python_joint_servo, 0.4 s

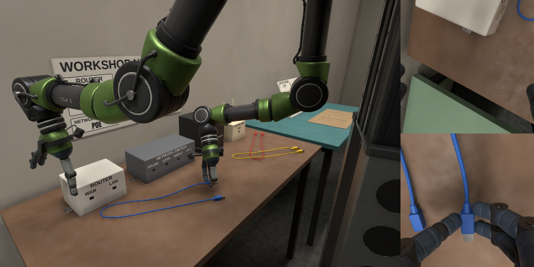R joints -6 -10 87 29 -100 56, 335 -148 42, 2 -6 -100, 65 -76 6, 11, tips 0 -14 144, 12 14 146, -12 14 146. L joints 0 27 64 0 -111 0, 640 222 175, 34 0 -94, -94 0 -34, 126, tips 0 75 145, 12 -74 147, -12 -74 147. Torso joints 816. Base. Camera 27 560 514, 42 -84 -35, -90 -44 0
right.servo_j([-0.108, -0.176, 1.524, 0.513, -1.737, 0.969])
right.gripper.move(0.011)
right.move_thumb(0.000, -0.014, 0.144)
right.move_index(0.012, 0.014, 0.146)
right.move_middle(-0.012, 0.014, 0.146)
left.servo_j([0.003, 0.474, 1.117, 0.001, -1.940, -0.003])
left.gripper.move(0.126)
left.move_thumb(0.000, 0.075, 0.145)
left.move_index(0.012, -0.074, 0.147)
left.move_middle(-0.012, -0.074, 0.147)
torso.move(0.816)
base.move(0.000, 0.000, 0.000)

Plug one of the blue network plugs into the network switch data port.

right.servo_j([-0.141, -0.083, 1.460, 0.389, -1.897, 0.731])
right.gripper.move(0.000)
right.move_thumb(0.000, -0.008, 0.142)
right.move_index(0.012, 0.007, 0.144)
right.move_middle(-0.012, 0.008, 0.144)
left.servo_j([0.003, 0.473, 1.118, 0.001, -1.940, -0.003])
